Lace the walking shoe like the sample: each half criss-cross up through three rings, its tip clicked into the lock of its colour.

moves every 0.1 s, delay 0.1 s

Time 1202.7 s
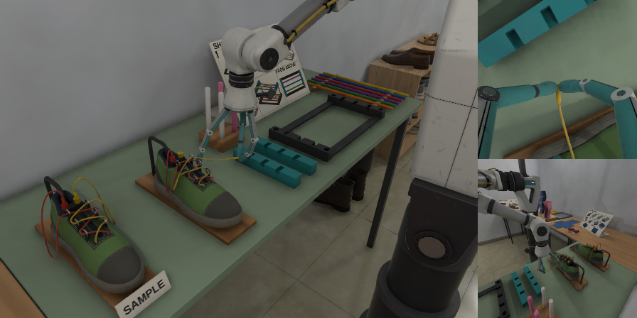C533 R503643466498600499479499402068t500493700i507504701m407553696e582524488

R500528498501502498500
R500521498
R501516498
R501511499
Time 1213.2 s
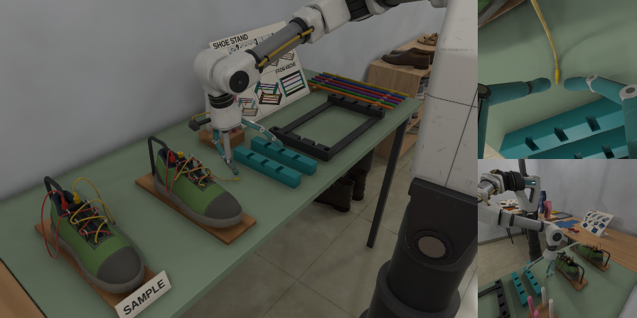C533 R501650465518598509513488598097t500484700i513508700m384567680e570543481

R500510499502502498500
R500510499e494503497
R500508499
R500507499
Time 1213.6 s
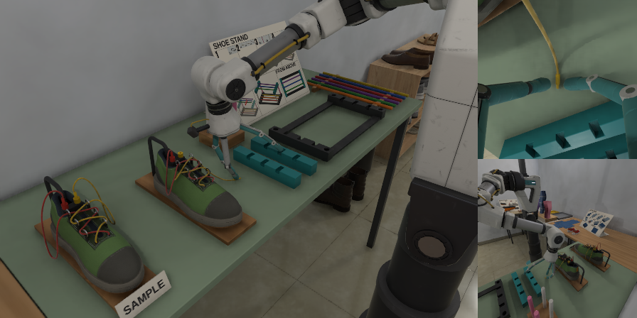C533 R501653464520597510514487598097t500484700i513508700m384567680e567545480

R500505499
hold
hold
hold
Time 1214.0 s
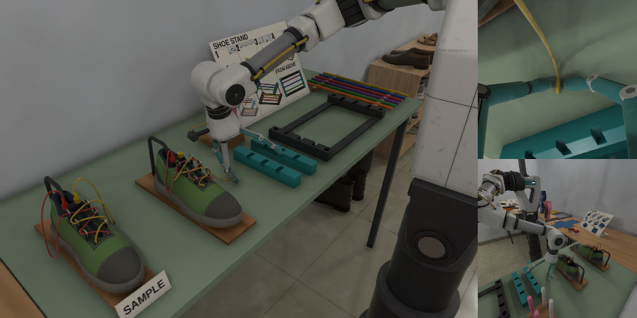C533 R501656465520597511515486598097t500484700i513508700m384567680e567545480

R500499499t500505499i496498500
hold
hold
Rt500501500i499499500
hold
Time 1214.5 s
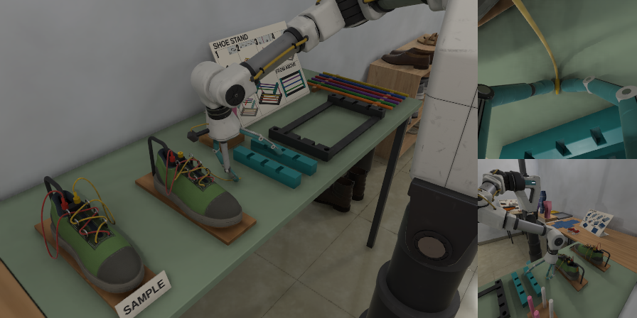C533 R501656465520597511515486598091t500489699i510506700m384567680e567546480

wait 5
R500499499
R500500499
hold
hold
R500500499
hold
hold
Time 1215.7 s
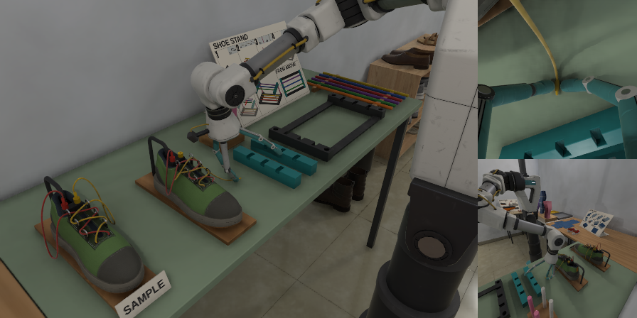C533 R501657465520597511515486598091t500489699i510506700m384567680e567546479

hold
hold
R500500498
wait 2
R500499499t500499501
hold
Rt500498501
Rt500497501
hold
Rt500497501
R501499499t500497501
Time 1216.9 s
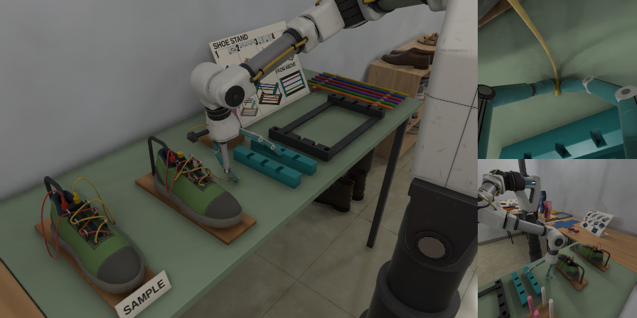C533 R501657465520597511515486598091t500489700i510506700m384567680e566546479

hold
Rt500497500
R501499498
hold
Rt500500499
R501499499t500502500
Rt500503500
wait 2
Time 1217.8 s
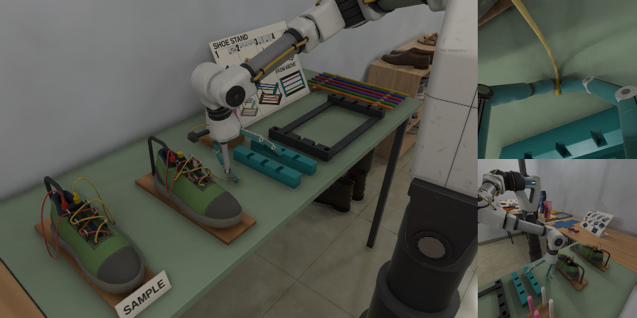C533 R501657465520597511515486598091t500489699i510506700m384567680e567546479

Rt500504500i496498500
Rt500506499i493496498
hold
hold
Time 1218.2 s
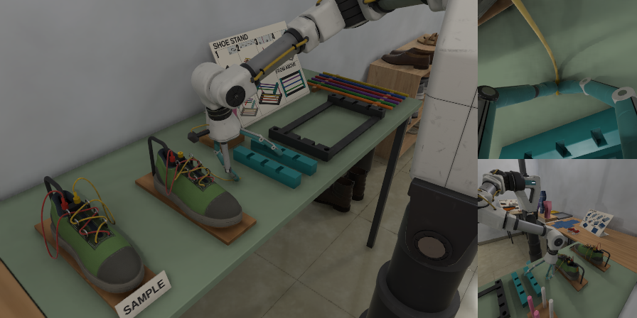C533 R501657465520597511515486598084t500494699i505503699m384567680e567546479

Rt500504499i496497498
Rt500504499i494495497
Rt500505499i493494496
Rt500505499i492492496
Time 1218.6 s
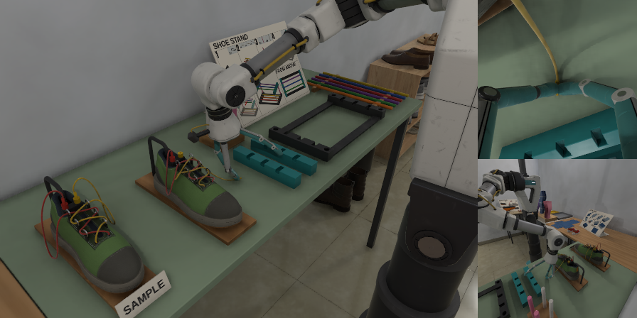C533 R501657465520597511515486598083t500496699i504504698m384567680e567546479

Rt500506499i493491496
Ri494490496
hold
hold
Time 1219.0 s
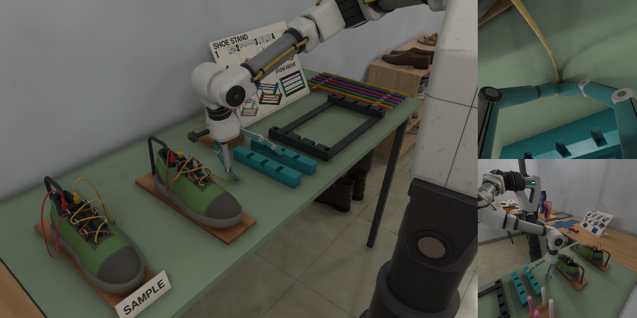C533 R501657465520597511515486598083t500496700i504504698m384567680e567546479

R500495499
R500491499
R501484500499499501500
R501479501499498502500
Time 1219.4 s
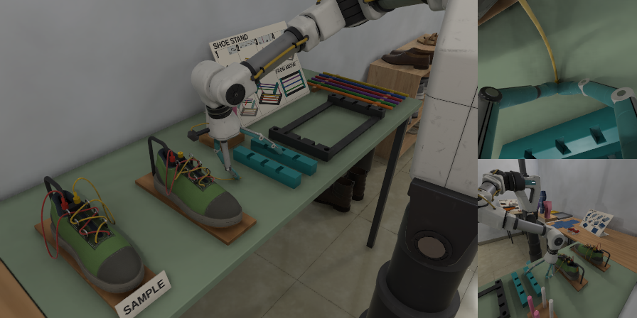C533 R501655465520597511515486598083t500495700i504502698m384567680e567545480

R502477503498497502500
R503477503498496502500
R504477505498495502500
R505476506498495502500
